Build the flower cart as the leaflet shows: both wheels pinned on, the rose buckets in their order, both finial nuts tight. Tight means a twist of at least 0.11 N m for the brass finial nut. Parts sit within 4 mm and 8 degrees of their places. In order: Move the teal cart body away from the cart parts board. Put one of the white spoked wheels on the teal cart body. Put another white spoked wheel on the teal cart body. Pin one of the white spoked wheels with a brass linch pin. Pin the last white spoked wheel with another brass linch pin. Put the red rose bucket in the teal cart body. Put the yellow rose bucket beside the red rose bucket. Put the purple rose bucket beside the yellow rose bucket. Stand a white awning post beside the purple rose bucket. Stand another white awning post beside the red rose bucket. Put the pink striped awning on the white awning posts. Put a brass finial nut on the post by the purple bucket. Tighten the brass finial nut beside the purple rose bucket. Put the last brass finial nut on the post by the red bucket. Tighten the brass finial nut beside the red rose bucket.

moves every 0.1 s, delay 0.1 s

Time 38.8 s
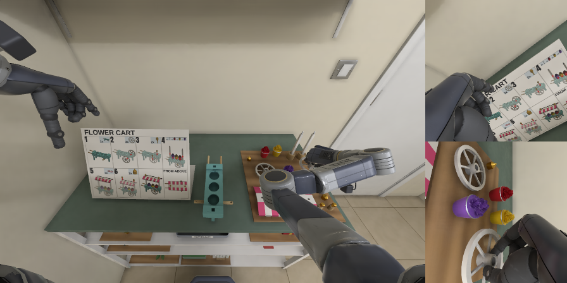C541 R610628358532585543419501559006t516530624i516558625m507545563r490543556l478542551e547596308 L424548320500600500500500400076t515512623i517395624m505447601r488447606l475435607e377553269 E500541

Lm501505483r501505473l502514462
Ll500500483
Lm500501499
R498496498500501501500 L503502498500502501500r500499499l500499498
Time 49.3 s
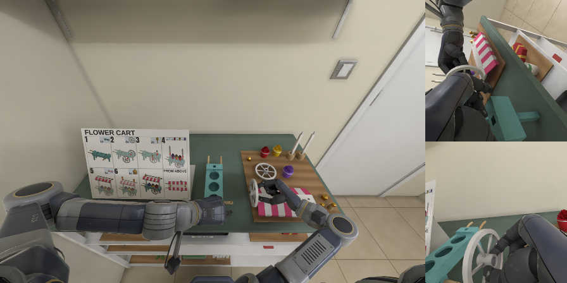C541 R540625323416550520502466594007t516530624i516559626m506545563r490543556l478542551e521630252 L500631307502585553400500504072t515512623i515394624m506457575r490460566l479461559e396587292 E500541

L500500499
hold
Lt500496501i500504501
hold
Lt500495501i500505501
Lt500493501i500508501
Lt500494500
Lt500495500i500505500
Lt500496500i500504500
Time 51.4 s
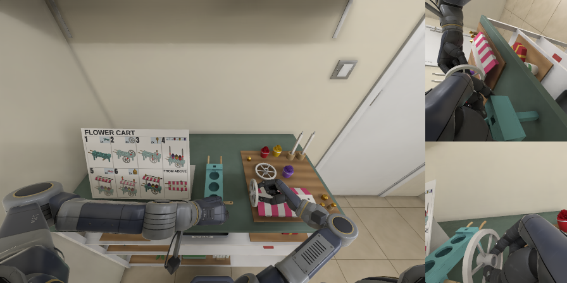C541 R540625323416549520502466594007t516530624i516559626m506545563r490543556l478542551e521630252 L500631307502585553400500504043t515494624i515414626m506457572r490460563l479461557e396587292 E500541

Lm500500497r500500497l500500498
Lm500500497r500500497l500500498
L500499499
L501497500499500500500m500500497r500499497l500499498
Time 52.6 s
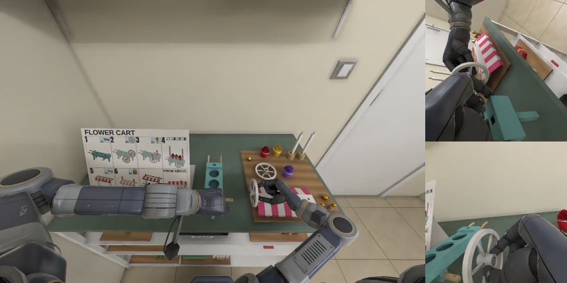C541 R540625323416549520502466594007t516530624i516559626m506545563r490543556l478542551e521630252 L500626310502590544400500504043t515493624i515414626m506456563r490458556l478458551e396576295 E500541

L501493504496500500500
L500494503497500500500
L500496501498500500500
L500498500
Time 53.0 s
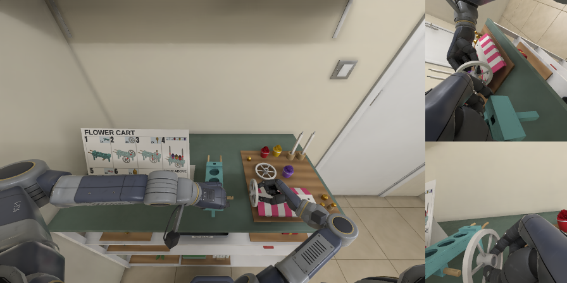C541 R540625323416549520502466594007t516530624i516559626m506545563r490543556l478542551e521630252 L500623311502592538400500504044t515493624i515414626m506455563r490457556l478458551e396572296 E500541

hold
hold
R495503499
R491507499
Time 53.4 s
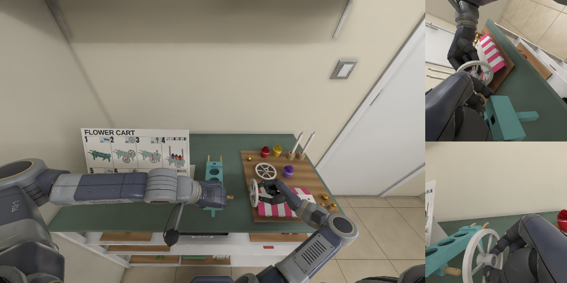C541 R540625323416549520502466594007t516530624i516559626m506545563r490543556l478542551e521630252 L500623312502593537400500504044t515493624i515414626m506455563r490457556l478458551e396571296 E500541

R487510499
R485512498500499499500
R485512498
R486510498
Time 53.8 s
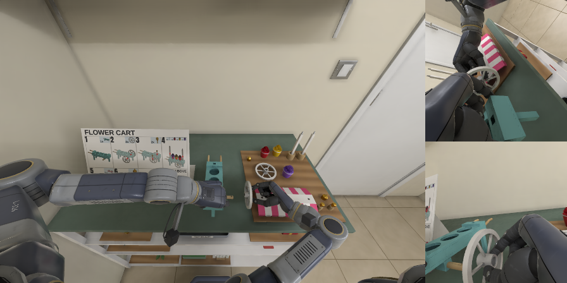C541 R535629323416550520502466594007t516530624i516559626m506545563r490543556l478542551e515627251 L500623312502593537400500504044t515493624i515414626m506455563r490457556l478458551e396571296 E500541

R487507499 L501499499
R488505499
R491503499
R493501499
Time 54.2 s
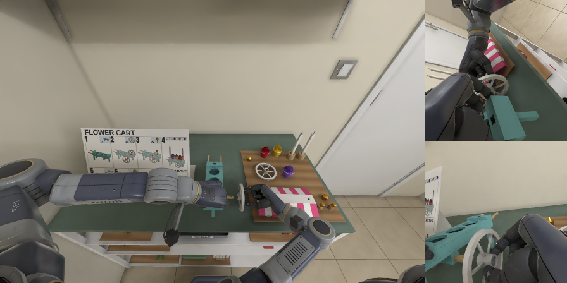C541 R529633322416550520501466594007t516530624i516559626m506545563r490543556l478542551e509623250 L500623312502593537400500504044t515493624i515414626m506455563r490457556l478458551e396571296 E500541

R495500499
R498500500
hold
hold
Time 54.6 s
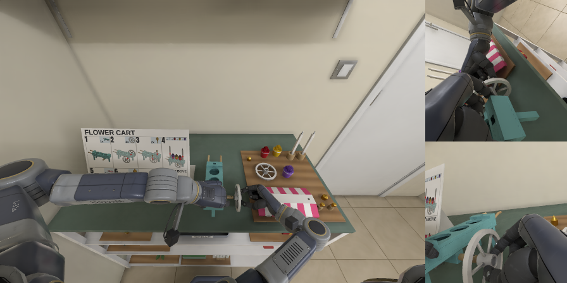C541 R527634323416550520501466594007t516530624i516559626m506545563r490543556l478542551e507622249 L500623312502593537400500504044t515493624i515414626m506455563r490457556l478458551e396571297 E500541

R500499499
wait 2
R500500499
R499500499
R498500499
R498500499
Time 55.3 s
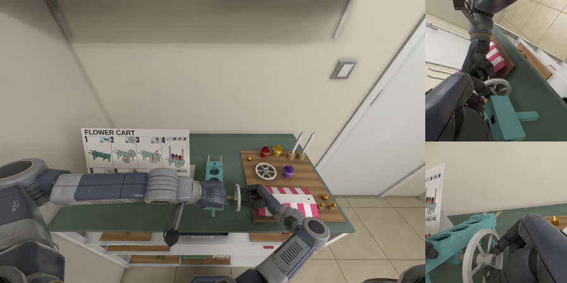C541 R526634323416550520501466594007t516530624i516559626m506545563r490543556l478542551e507622249 L500623312502593537400500504044t515493624i515414626m506455563r490457556l478458551e396571296 E500541

R498499499
R498499499
R498500499
R497500498
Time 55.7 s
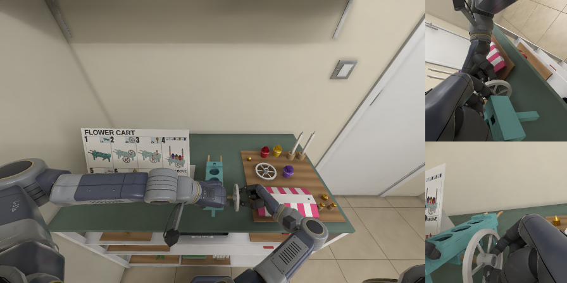C541 R525634323416550520501466594007t516530624i516559626m506545563r490543556l478542551e506621249 L500623312502593537400500504044t515493624i515414626m506455563r490457556l478458551e396571296 E500541

R497499499
R497499499
R498500499
R499500500
